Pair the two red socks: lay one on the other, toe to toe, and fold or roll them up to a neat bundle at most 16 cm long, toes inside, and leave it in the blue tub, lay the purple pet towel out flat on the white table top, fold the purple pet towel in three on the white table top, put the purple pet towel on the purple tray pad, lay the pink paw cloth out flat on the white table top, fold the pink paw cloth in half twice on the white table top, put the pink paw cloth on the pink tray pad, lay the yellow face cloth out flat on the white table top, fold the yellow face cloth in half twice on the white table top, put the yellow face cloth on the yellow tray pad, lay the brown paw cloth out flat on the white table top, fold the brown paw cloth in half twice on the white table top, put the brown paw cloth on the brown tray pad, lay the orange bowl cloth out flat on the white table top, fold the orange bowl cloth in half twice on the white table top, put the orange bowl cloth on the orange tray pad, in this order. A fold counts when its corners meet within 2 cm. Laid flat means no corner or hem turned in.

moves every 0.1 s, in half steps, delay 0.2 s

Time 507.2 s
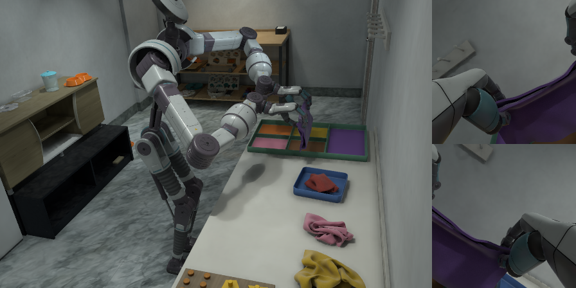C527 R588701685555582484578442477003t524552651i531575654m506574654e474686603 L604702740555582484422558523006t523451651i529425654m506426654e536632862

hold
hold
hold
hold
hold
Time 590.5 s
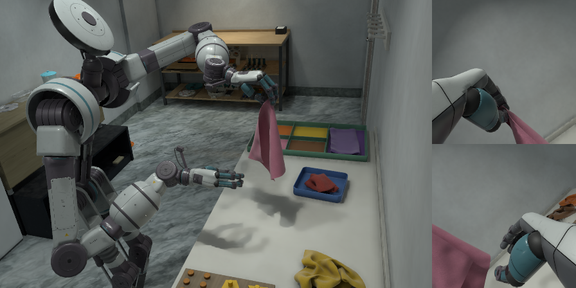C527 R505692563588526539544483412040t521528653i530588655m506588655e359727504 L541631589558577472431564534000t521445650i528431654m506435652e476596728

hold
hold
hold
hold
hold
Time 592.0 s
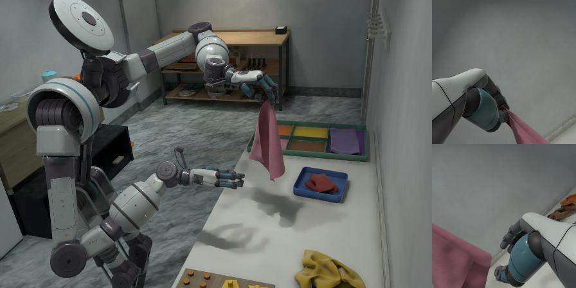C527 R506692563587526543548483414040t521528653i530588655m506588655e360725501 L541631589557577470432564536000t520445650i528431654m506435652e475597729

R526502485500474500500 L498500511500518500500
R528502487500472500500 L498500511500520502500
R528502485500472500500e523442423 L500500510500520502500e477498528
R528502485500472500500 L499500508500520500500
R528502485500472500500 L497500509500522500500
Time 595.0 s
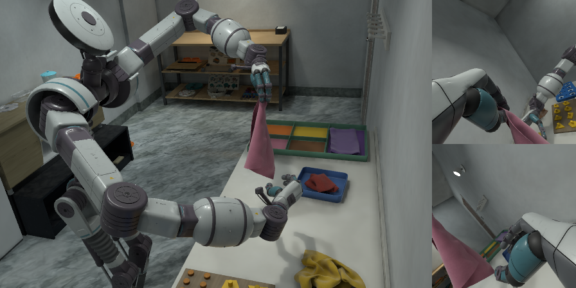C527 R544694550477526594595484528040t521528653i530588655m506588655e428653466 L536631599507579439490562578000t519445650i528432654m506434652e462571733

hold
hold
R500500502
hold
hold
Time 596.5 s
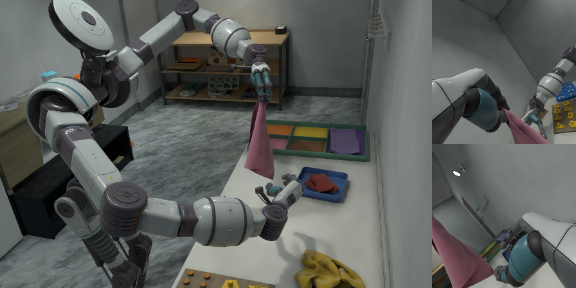C527 R543695550477526594595484528040t521528653i530588655m506588655e428654466 L536631599507579439490562578000t519445650i528432654m506434652e462571733

hold
hold
hold
hold
hold
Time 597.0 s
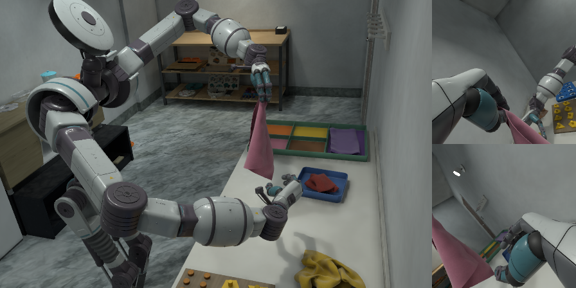C527 R543695550477526594595484528040t521528653i530588655m506588655e428654466 L536631599507579439490562578000t519445650i528432654m506434652e462571733

hold
hold
hold
hold
hold
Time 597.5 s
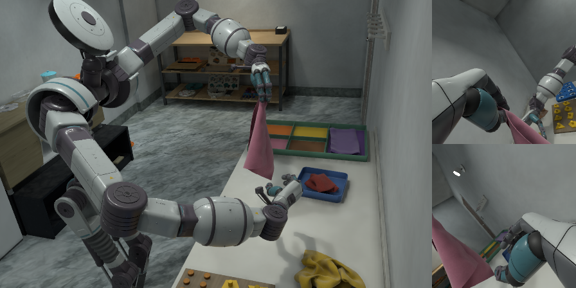C527 R543695550477526594595484528040t521528653i530588655m506588655e428654466 L536631599507579439490562578000t519445650i528432654m506434652e462571733

hold
hold
hold
hold
hold
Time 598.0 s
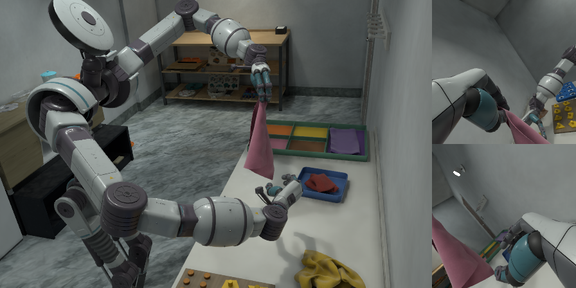C527 R543695550477526594595484528040t521528653i530588655m506588655e428654466 L536631599507579439490562578000t519445650i528432654m506434652e462571733

hold
hold
hold
hold
hold
hold
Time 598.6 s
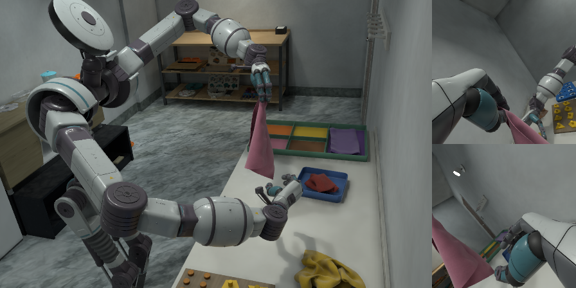C527 R543695550477526594595484528040t521528653i530588655m506588655e428654466 L536631599507579439490562578000t519445650i528432654m506434652e462571733

hold
hold
hold
hold
hold
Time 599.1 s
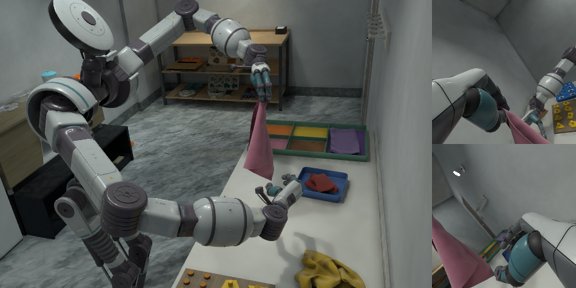C527 R543695550477526594595484528040t521528653i530588655m506588655e428654466 L536631599507579439490562578000t519445650i528432654m506434652e462571733

hold
hold
hold
hold
hold
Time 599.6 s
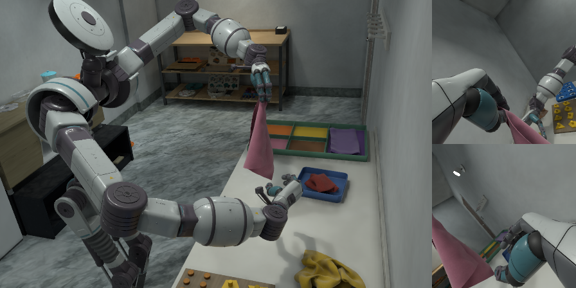C527 R543695550477526594595484528040t521528653i530588655m506588655e428654466 L536631599507579439490562578000t519445650i528432654m506434652e462571733

hold
hold
hold
hold
hold
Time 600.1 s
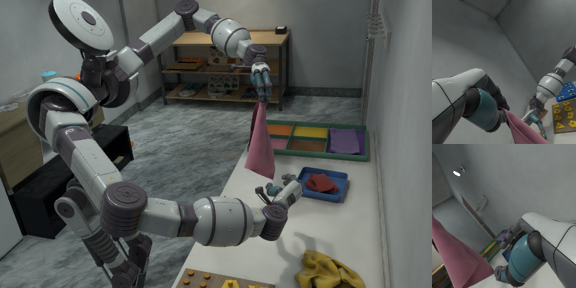C527 R543695550477526594595484528040t521528653i530588655m506588655e428654466 L536631599507579439490562578000t519445650i528432654m506434652e462571733

hold
hold
hold
hold
hold
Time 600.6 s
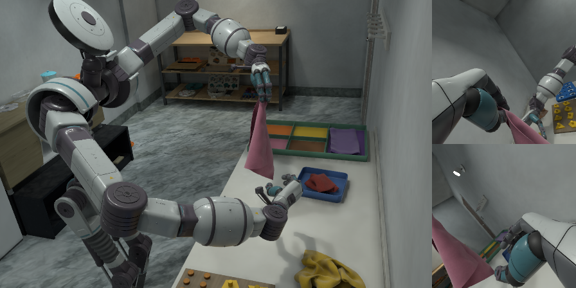C527 R543695550477526594595484528040t521528653i530588655m506588655e428654466 L536631599507579439490562578000t519445650i528432654m506434652e462571733

hold
hold
hold
hold
hold
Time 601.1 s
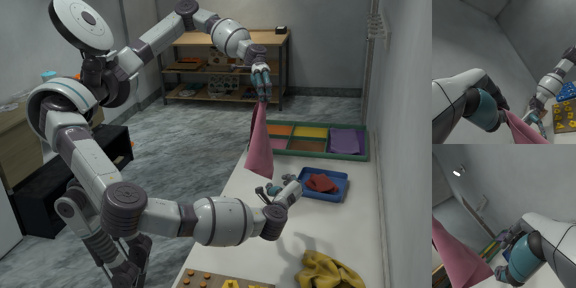C527 R543695550477526594595484528040t521528653i530588655m506588655e428654466 L536631599507579439490562578000t519445650i528432654m506434652e462571733

hold
hold
hold
hold
R498498486496500499500 L504502487500504500500e511514496
R494498468491500497500 L507504472e525526490
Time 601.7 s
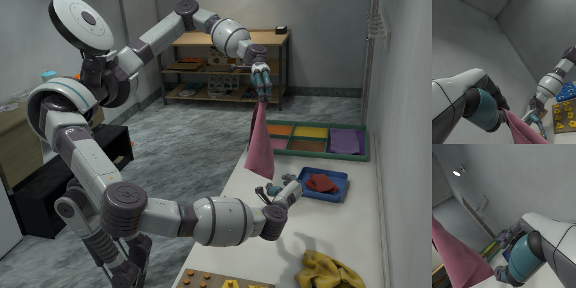C527 R543695550477526594595484528040t521528653i530588655m506588655e428654466 L536631599507579439490562578000t519445650i528432654m506434652e462571733

R491498449487500496500 L513510459500506500500e533530478
R489494439485500495500 L516510451500508498500e539528469
R484502434481500495500 L517522446500508500500
R488492431481500495500i500499500m500499500 L518518442500508500500
R490484433481500493500 L517516444500510498500
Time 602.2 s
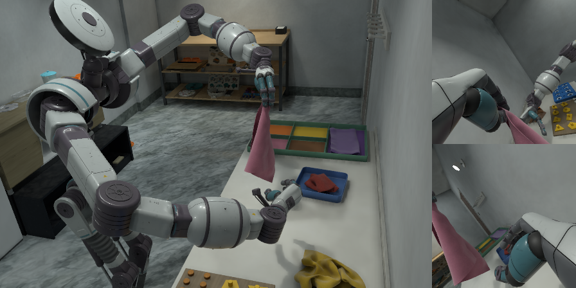C527 R541696538478537590594484530040t521528653i530588655m506588655e424649460 L539635589503579439495561579000t519445650i528432654m506434652e471578726

R487500439479500496500 L513530447500510500500
R488502445479500496500 L511536449500508500500
R491492449479500494500t500501500 L510532452498508498500
R489496451479500494500 L506536454498508500500
R488498455477500494500 L504536455500510500500
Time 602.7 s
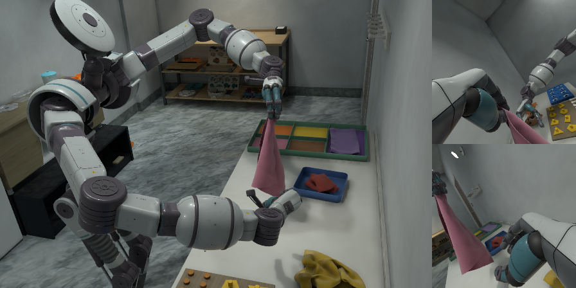C527 R538694521481554582593484532039t521528653i530587655m506588655e418640455 L542642575499579438502562579000t519445650i528432654m506434652e481582713

R487500458474500492500 L502540451500510500500
R483504460470500493500e478460488 L501548449500510500500
R484512464468500491500 L500556453500510500500
R485512472470500491500 L499554460500508498500
R483526485470500493500 L498564478500506500500
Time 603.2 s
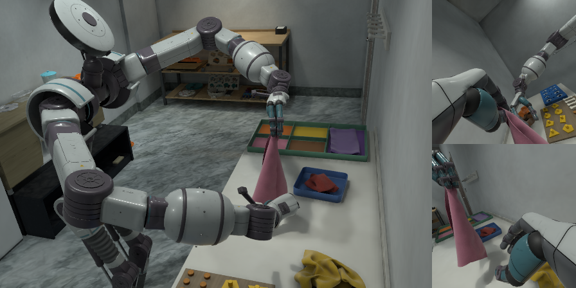C527 R535695510486573567593486535038t521529653i530587655m506588655e412631451 L543652562493579439509562578000t519445650i528432654m506433653e489589699

R487518496470500491500i500499500m500499500 L497550496500506498500
R493512507472500491500 L494536523
R491518516474500492500 L485536543
R494514513483500497500e497494496 L490522536m501507497
Re493518497
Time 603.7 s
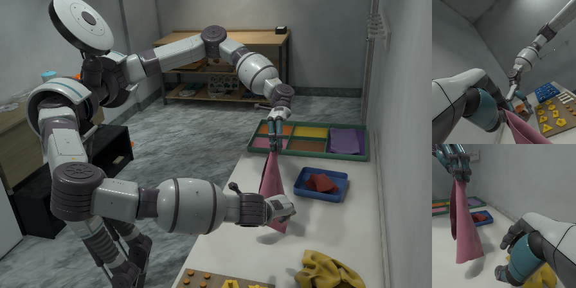C527 R532702508492588546592489538037t521529653i530586655m506587655e408624449 L541666563491579439513561578000t519445650i528432654m506433653e491598699

Re489536498
Re487538498 L501498494
Re488540500 L500502498500502502500
Re488542500 L498502502
Re488540502
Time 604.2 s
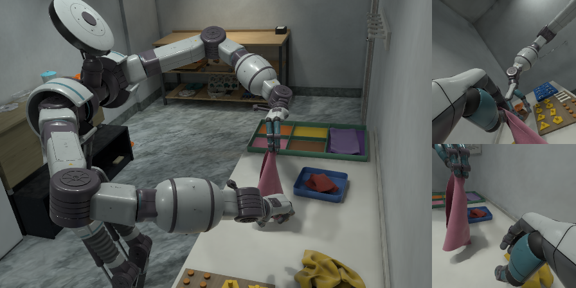C527 R531703508492590544592490538037t521529653i530586655m506587655e406632448 L541667565490579439513561578000t519445650i528432654m506433653e491599700

Re490542502
Re490542504
Re491542506
Re491542506
Re493544507
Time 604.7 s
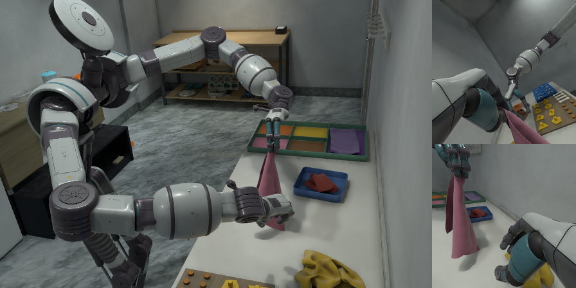C527 R532702509492590544592490538037t521529653i530586655m506587655e404643449 L541667565490579439513562578000t519445650i528432654m506433653e491599700

R498504502500500500500e494546509
Re494544511
R500500500e494546513
Re497550515
Re497548515
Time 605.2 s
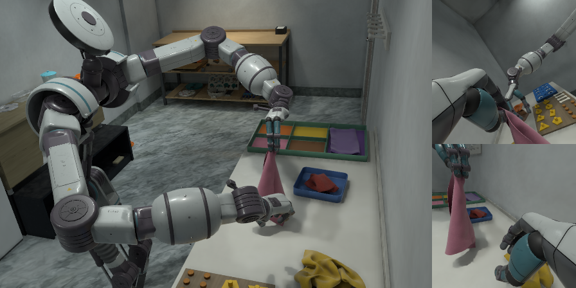C527 R532702509492590544592489538037t521529653i530586655m506587655e402654451 L541667565490579439513562578000t519445650i528432654m506433653e491599700

Re499548518
Re500550520
Re500550522
Re503554526
Re503554530
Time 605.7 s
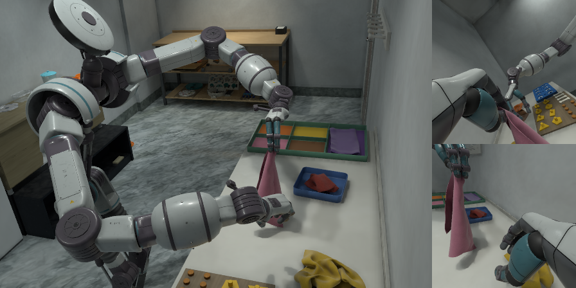C527 R532702509492590544592489538037t521529653i530586655m506587655e402667456 L541667565490579439513562578000t519445650i528432654m506433653e491599700

Re506552533
Re508552535
Re509554537
Re511554541
Re514552544
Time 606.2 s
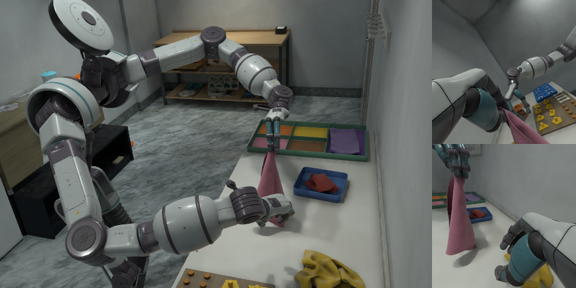C527 R532702509492589544592489538037t521529653i530586655m506587655e403682465 L541667565490579439513562578000t519445650i528432654m506433653e491599700

Re517550548
Re519550551
Re522546555
Re524544557
Re526540558
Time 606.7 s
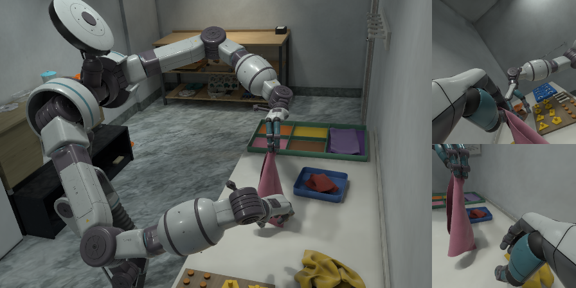C527 R532702508493589544592489538037t521529653i530586655m506587655e407695478 L541667565490579439513562578000t519445650i528432654m506433653e491599700

Re529538562
Re531534564
Re532530565
Re534526565
Re536520565
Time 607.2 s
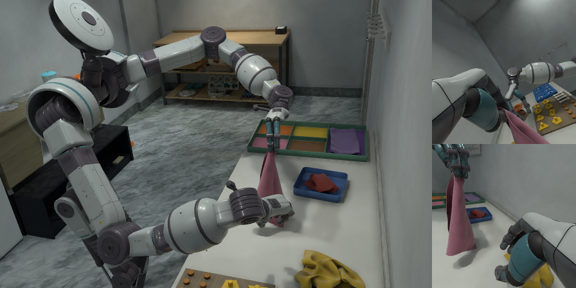C527 R531703508493589544592489538037t521529653i530586655m506587655e414705494 L541667565490579439513562578000t519445650i528432654m506433653e491599700

R501504508492500499500t500501500e523516549 L495512517
R503510516483500497500 L491526540
R503514526481500495500 L487538555
R504512532483498495500 L487540555
R506514533487500496500 L487540551
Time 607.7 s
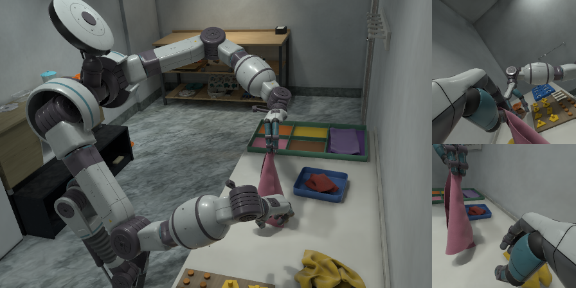C527 R532705511494593537592490538037t521530653i530586655m506587655e417710504 L539671572490579439513562578000t519445650i528432654m506433653e489601706

R506514533487500496500 L490540548
R507514537487500496500 L490544548
R507512539487500496500 L490542548
R507512541487500496500 L488540549e487514529
R508514543487500496500e498514523 L488542549
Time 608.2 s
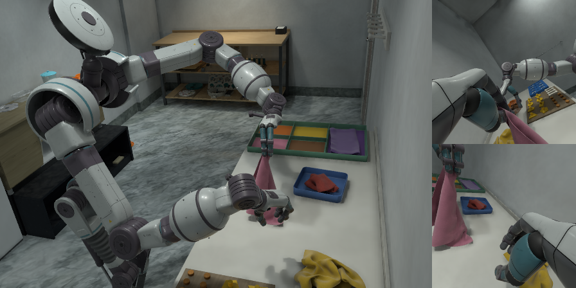C527 R533708519497596526591492540037t521530653i530586655m506587655e415712507 L536681584490579439513562578000t519445650i528432654m506433653e486606714

R507516541487500496500e502518536 L490542548
R505518542489500496500 L490544548
R507514539489500496500e499514529 L490542548
R507516537491500497500 L488542549
R506520535494500499500 L488542549e481530532
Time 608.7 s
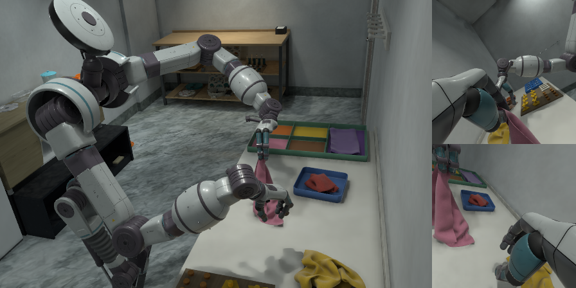C527 R535713530501599514591493540037t521530653i530586655m506587655e415716515 L533693598490579439513562578000t519445650i528432654m506433653e482612723

R506520533493500497500 L490540548
R507520537493500497500 L490544546e481534530
R505522538494500499500 L490544546
R507524537494500499500 L488544549
R508522535493500497500 L488540549
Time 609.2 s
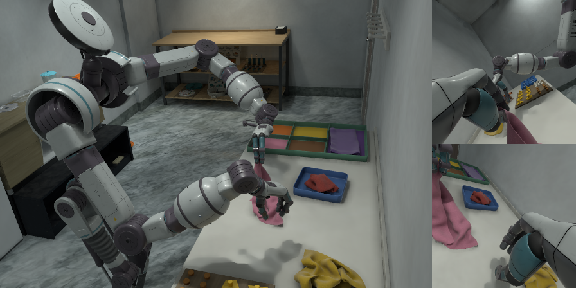C527 R537718539502600509591494541037t521530653i530586655m506587655e415719520 L530705610490579439513562578000t519445650i528432654m506433653e477621731

R506524535493500497500e493504505 L490540544
R506522533493500497500 L491540542
R504518526 L492532534
R501516520498500498500 L492526526
R500510512 L495514517
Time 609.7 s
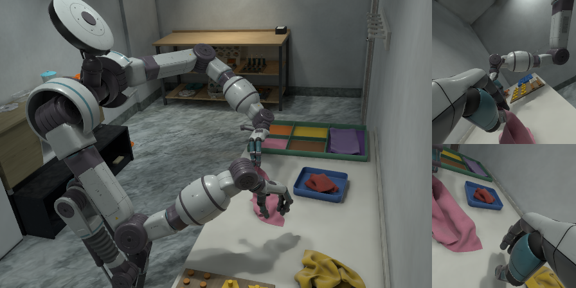C527 R539724548504600503591495541037t521530653i530586655m506587655e414720523 L527715622490579439513562578000t519445650i528432654m506433653e473625736

R501504506
hold
hold
hold
hold
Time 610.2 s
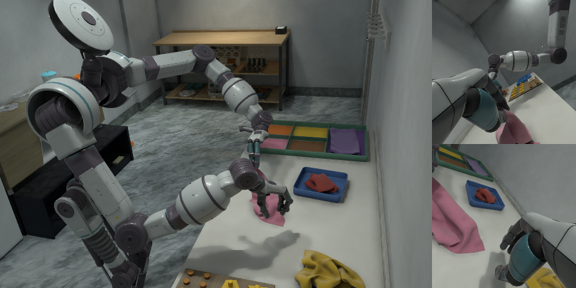C527 R539725549505600502591495541037t521530653i530586655m506587655e413721524 L527716624490579439513562578000t519445650i528432654m506433653e472626737

R497502505500494500500 L500500500
R496504511500488500500
R495508515502482498500
R494510521504476497500
R490512524504472497500
R491510528506470497500t500499500
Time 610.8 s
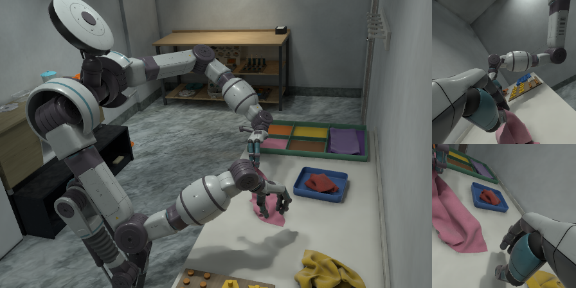C527 R538726552505600503587494550037t521530653i530586655m506587655e413720523 L527716624490579439513562578000t519445650i528432654m506433653e472626737

R491512528506468499500
R491512528504468499500
R490510526504470497500
R490512526506470497500i500501500m500501500
R492512526506468499500
